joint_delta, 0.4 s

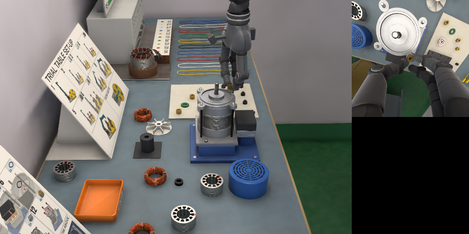R joints 130 42 -127 125 -69 18 -140, 632 -252 187, 1 -3 -100, 59 -81 3, 3, tips 0 -14 176, 15 16 178, -15 6 176. Torso joints 663. Base. Camera 383 782 727, 33 -78 -53, -93 -37 -3

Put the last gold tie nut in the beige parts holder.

R504503499499501501383497t500503499i500493498m500502500 B500500500
